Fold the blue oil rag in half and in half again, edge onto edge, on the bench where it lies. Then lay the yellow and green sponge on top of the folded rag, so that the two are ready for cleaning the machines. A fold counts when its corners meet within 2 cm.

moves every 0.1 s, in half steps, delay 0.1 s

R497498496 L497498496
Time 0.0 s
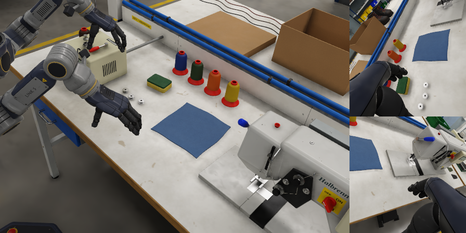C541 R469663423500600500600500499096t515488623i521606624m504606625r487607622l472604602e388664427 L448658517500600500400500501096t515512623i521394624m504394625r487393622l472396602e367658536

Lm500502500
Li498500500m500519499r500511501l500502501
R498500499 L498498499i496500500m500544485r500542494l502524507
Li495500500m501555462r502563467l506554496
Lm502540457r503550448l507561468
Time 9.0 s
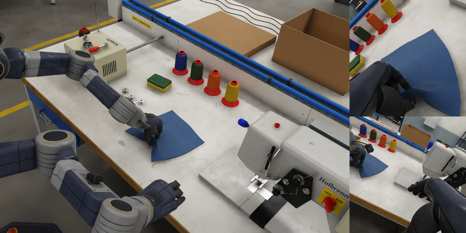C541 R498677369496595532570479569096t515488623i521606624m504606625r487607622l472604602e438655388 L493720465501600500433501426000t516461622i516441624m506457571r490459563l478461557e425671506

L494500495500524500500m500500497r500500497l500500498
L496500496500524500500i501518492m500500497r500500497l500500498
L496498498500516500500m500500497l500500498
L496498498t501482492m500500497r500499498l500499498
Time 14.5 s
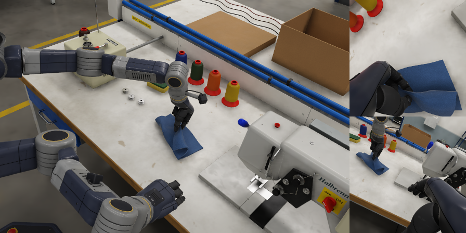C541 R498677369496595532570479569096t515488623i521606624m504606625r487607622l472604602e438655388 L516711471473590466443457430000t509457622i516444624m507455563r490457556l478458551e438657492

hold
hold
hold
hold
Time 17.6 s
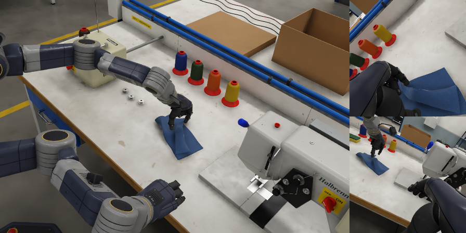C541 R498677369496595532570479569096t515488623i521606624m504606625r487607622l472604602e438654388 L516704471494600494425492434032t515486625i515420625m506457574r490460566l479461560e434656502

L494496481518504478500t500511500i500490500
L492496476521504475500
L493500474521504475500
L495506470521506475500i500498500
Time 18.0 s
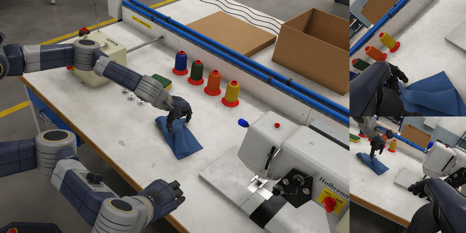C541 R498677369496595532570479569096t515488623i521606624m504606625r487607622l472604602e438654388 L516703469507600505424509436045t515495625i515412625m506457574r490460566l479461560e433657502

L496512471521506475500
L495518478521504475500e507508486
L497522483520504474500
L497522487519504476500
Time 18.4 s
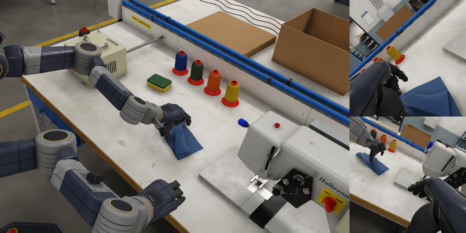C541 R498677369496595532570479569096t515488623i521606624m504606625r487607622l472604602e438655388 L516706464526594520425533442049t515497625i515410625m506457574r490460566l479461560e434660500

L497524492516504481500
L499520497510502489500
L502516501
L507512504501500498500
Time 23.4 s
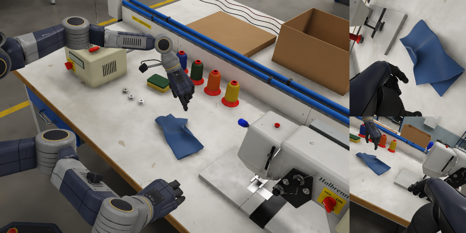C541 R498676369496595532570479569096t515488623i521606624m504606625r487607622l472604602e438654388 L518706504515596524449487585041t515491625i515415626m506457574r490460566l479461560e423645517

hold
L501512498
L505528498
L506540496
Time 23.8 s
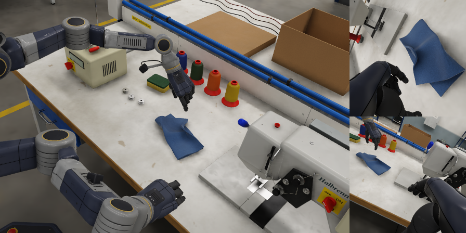C541 R498677369496595532570479569096t515488623i521606624m504606625r487607622l472604602e438654388 L518707504515596524449487585041t515491625i515415626m506457574r490460566l479461560e423646517

L504540496
L502536496
L499528497
L497518496
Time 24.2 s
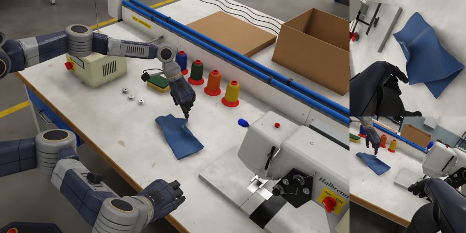C541 R498677369496595532570479569096t515488623i521606624m504606625r487607622l472604602e438654388 L520716504515596524449487585041t515491625i515415626m506457574r490460566l479461560e425651514

L496510500
L494504504
L487504507
L482504513i500501500
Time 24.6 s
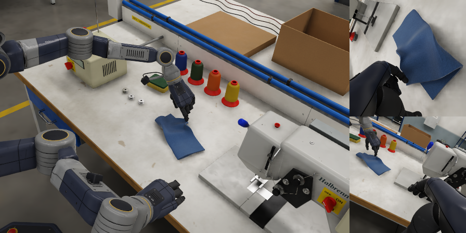C541 R498676369496595532570479569096t515488623i521606624m504606625r487607622l472604602e438654388 L520719504516596524449487585041t515491625i515414625m506457574r490460566l479461560e425653513

L475502519
L469502522i501503500e476494522
L467502522
L468502520i501503500
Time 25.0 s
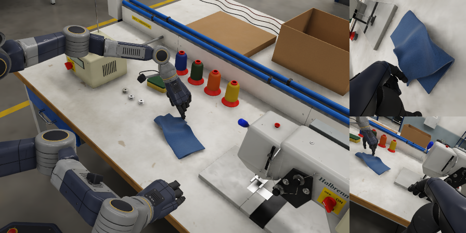C541 R498677369496595532570479569096t515488623i521606624m504606625r487607622l472604602e438654388 L516719508516596524449487585042t515492625i514413625m506457574r490460566l479461560e421653518

L470502516
L474502512
L478502509i501503501
hold
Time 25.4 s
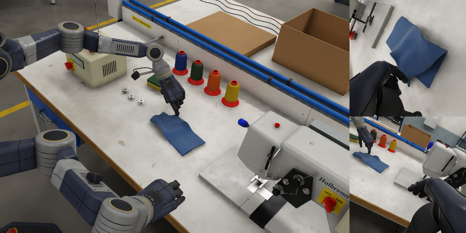C541 R498677369496595532570479569096t515488623i521606624m504606625r487607622l472604602e438654388 L510719512516596524449487585041t515492625i514414625m506457574r490460566l479461560e416652522

L493502501
Li502503500
hold
L496500500
L495488497504496504500
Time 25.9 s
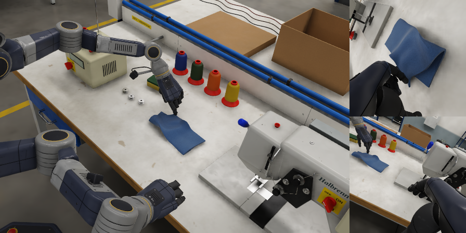C541 R498677369496595532570479569096t515488623i521606624m504606625r487607622l472604602e438654388 L509719512516596524449487585040t515492625i515416625m506457574r490460566l479461560e414652523

L493472492508494506500i501501500
L490458479507492508500
L485456468507492508500i499498500e502452501
L478456454507492508500
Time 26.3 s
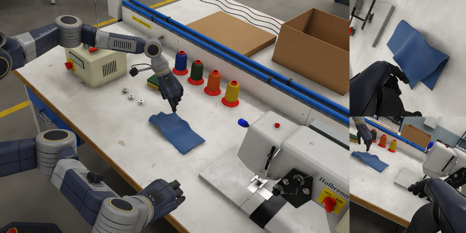C541 R498677369496595532570479569096t515488623i521606624m504606625r487607622l472604602e438654388 L507713510510595529445481582040t515492625i516417625m506457574r490460566l479461560e415648524

L471460446509490509500
L468470439509490509500
L469476437507490508500e510456489
L471482441506490510500e514462485
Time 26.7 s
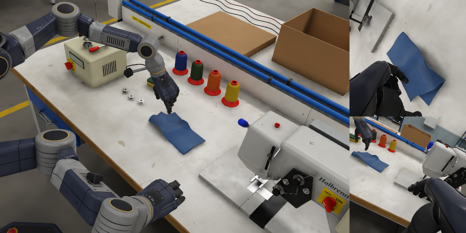C541 R498677369496595532570479569096t515488623i521606624m504606625r487607622l472604602e438654388 L501705498502594535441472576040t515491625i515415625m506457574r490460566l479461560e414636524

L475488447506490510500e518470482
L480498454507492508500e521476479
L484504465507492508500
L490502479
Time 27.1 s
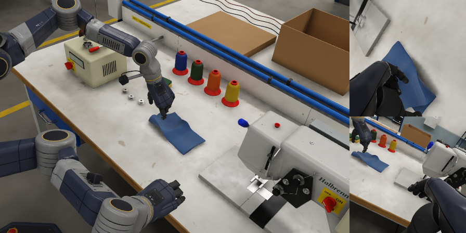C541 R498677369496595532570479569096t515488623i521606624m504606625r487607622l472604602e438654388 L496704488493591540438464570040t515491625i515415625m506457574r490460566l479461560e417629521

L495500493501498503500
hold
hold
L497512496
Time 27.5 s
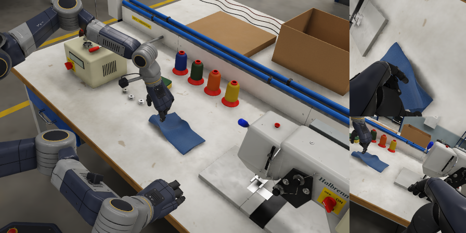C541 R498677369496595532570479569096t515488623i521606624m504606625r487607622l472604602e438654388 L495704487491591541438462569040t515491625i515415625m506457574r490460566l479461560e419628519

L495526493
L491530491
L489528490
L485526490
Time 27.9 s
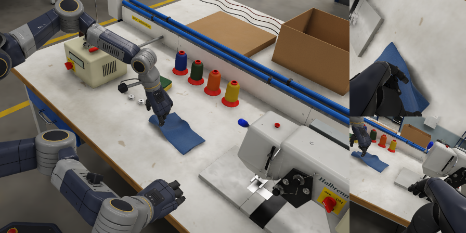C541 R498677369496595532570479569096t515488623i521606624m504606625r487607622l472604602e438654388 L494710485491591541438463569040t515491625i515415625m506457574r490460566l479461560e419630519

L482524491
L487518491e504502497
L490514493
L496508496
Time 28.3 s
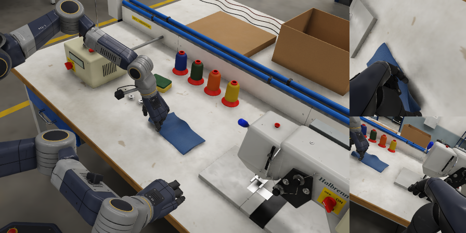C541 R498677369496595532570479569096t515488623i521606624m504606625r487607622l472604602e438655388 L491715484491591541438462569041t515491625i515415625m506457574r490460566l479461560e419632520

L496502498
hold
hold
hold
L498482504
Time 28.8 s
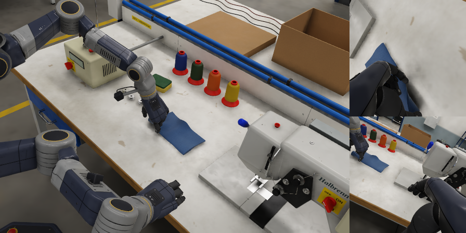C541 R498677369496595532570479569096t515488623i521606624m504606625r487607622l472604602e438655388 L491716484491591541438463569041t515491625i515415625m506457574r490460566l479461560e419632520

L499464511
L495456524
L489462535
L485482535
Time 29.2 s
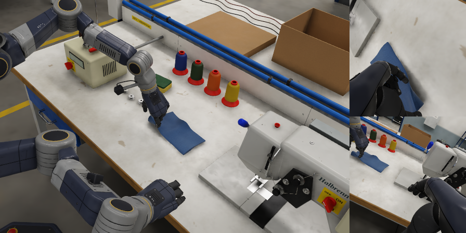C541 R498677369496595532570479569096t515488623i521606624m504606625r487607622l472604602e438655388 L491710487491591541438462569041t515491625i515415625m506457574r490460566l479461560e417629521

L483504525e487498509
L485518508
L484522496
L483522489
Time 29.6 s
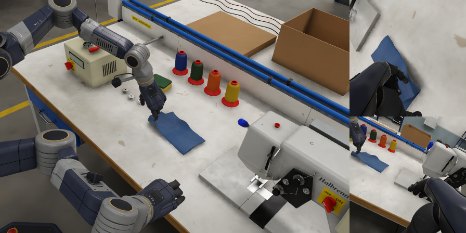C541 R498676369496595532570479569096t515488623i521606624m504606625r487607622l472604602e438654388 L488709492491591541438463569041t515491625i515415625m506457574r490460566l479461560e413629524

L485520490
L487518491
L490516493
hold
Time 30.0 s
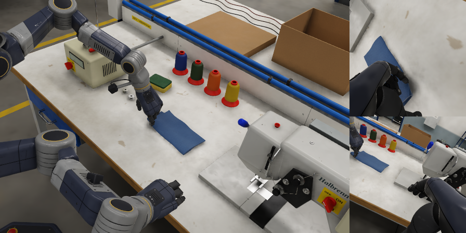C541 R498677369496595532570479569096t515488623i521606624m504606625r487607622l472604602e438654388 L485714491491591541438463569041t515491625i515415625m506457574r490460566l479461560e412630525

L496502498
hold
hold
L502482501
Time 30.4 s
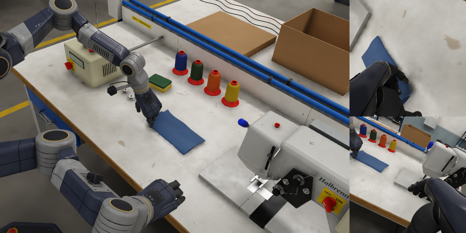C541 R498677369496595532570479569096t515488623i521606624m504606625r487607622l472604602e438655388 L485716490491591541438463569041t515491625i515415625m506457574r490460566l479461560e412631525

L504466504
L501460516e493482501
L495468524e487482505
L489486521
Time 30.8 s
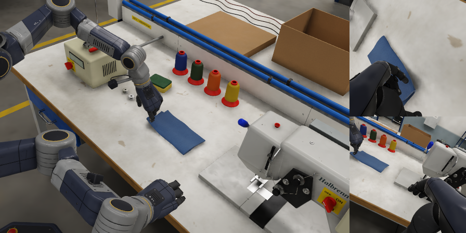C541 R498677369496595532570479569096t515488623i521606624m504606625r487607622l472604602e438655388 L485709493491591541438463569041t515491625i515415625m506457574r490460566l479461560e411629525

L485504513
L483516503
L481520493
L481520488
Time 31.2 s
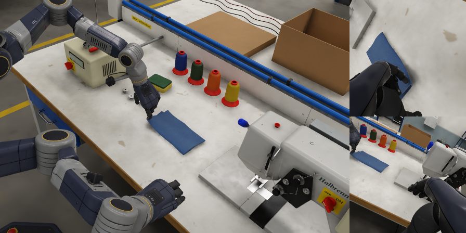C541 R498677369496595532570479569096t515488623i521606624m504606625r487607622l472604602e438654388 L482711495491591541438463569041t515491625i515415625m506457574r490460566l479461560e408628527

L483518489
L488516492
L492510494
L496496496
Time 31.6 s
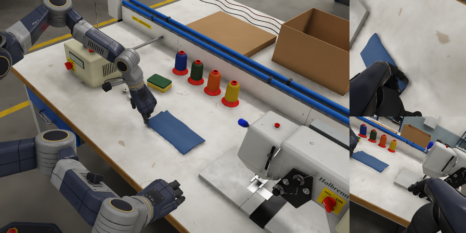C541 R498677369496595532570479569096t515488623i521606624m504606625r487607622l472604602e438654388 L480715494491591541438463569041t515491625i515415625m506457574r490460566l479461560e407630528

L499478497499500497500
L507466499493500492500
L514464503487498485500e479500510
L528470503483498480500e481510511
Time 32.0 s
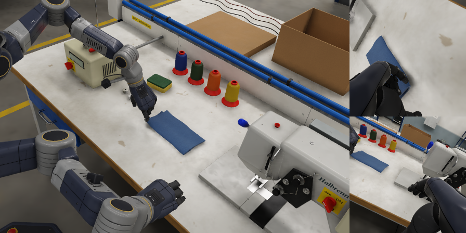C541 R498677369496595532570479569096t515488623i521606624m504606625r487607622l472604602e438654388 L481711494494593537436468570041t515491625i515415625m506457574r490460566l479461560e405629529

L544478502481498479500
L553488502480498477500
L554494500480498477500
L545498500480498477500
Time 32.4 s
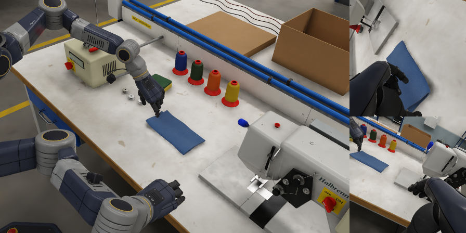C541 R498677369496595532570479569096t515488623i521606624m504606625r487607622l472604602e438654388 L492707494509597524432489572041t515491625i515415625m506457574r490460566l479461560e401634531

L536500500482498478500
L518500500489498486500
L504498500
hold
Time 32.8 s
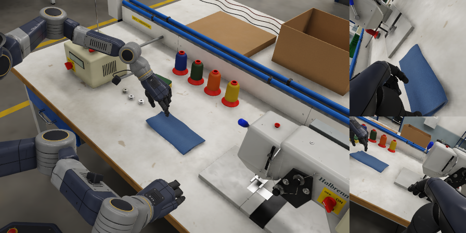C541 R498677369496595532570479569096t515488623i521606624m504606625r487607622l472604602e438654388 L499707494521597513430505571041t515491625i515415625m506457574r490460566l479461560e400645532

hold
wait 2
L498510508501502498500e505506498
L498524517
L498530517501500498500
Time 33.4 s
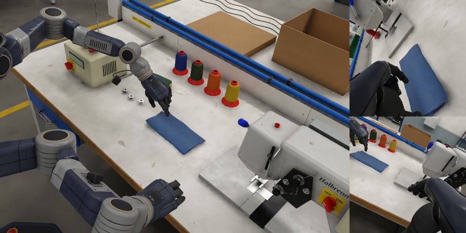C541 R498677369496595532570479569096t515488623i521606624m504606625r487607622l472604602e438655388 L499708494521597514431505572041t515491625i515415625m506457574r490460566l479461560e399645532

L499532511502500496500
L498536504504502497500
L498534499
L498526499
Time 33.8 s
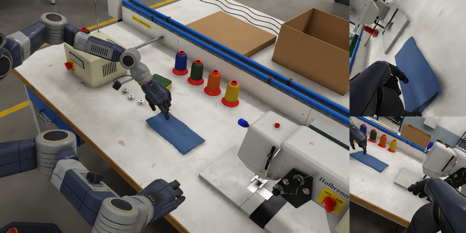C541 R498677369496595532570479569096t515488623i521606624m504606625r487607622l472604602e438655388 L499716497523596515431505572041t515491625i515415625m506457574r490460566l479461560e399651532

L498516499501500498500
L498508499
L496504498
hold
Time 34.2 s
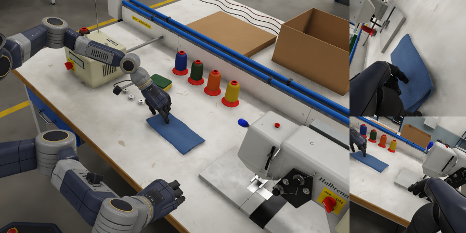C541 R498677369496595532570479569096t515488623i521606624m504606625r487607622l472604602e438655388 L499720497524596515432506573041t515491625i515415625m506457574r490460566l479461560e398654532

hold
L502504496t500497500i500504500
L503504495t500496500i500505500e513492495
L503504495i500505500e513492495
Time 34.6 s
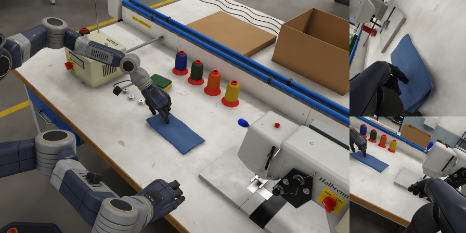C541 R498677369496595532570479569096t515488623i521606624m504606625r487607622l472604602e438655388 L500720497524596515431506573040t515491625i515417625m506457574r490460566l479461560e399654532

L503504495t500496500i500505500e512502495
L503504495t500497500i500505500
L503504495t500497500i500505500
L503504495t501496500i501505500
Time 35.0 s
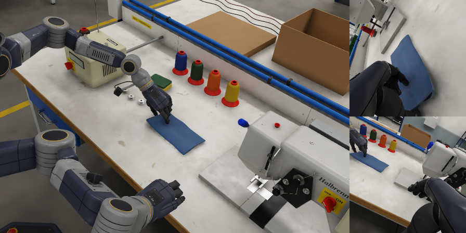C541 R498677369496595532570479569096t515488623i521606624m504606625r487607622l472604602e438654388 L500720496524596515432506573033t514487625i514422625m506457574r490460566l479461560e400653531

L503504495t501496500i501505500
L503504495t501496500i501505500
L503504495t500495500
L503504495t500495500i500504501
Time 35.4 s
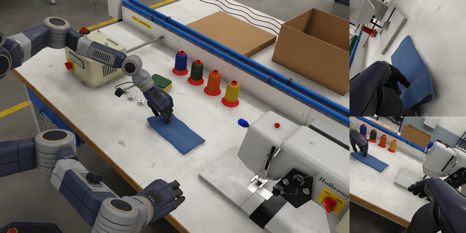C541 R498677369496595532570479569096t515488623i521606624m504606625r487607622l472604602e438654388 L502720495524596515432506573027t515484625i515427625m506457574r490460566l479461560e401653531

L503504495t500495500
L503504495t500495500i500504501
L503506495t500495500i500505500
L503506495t500495500i500505500
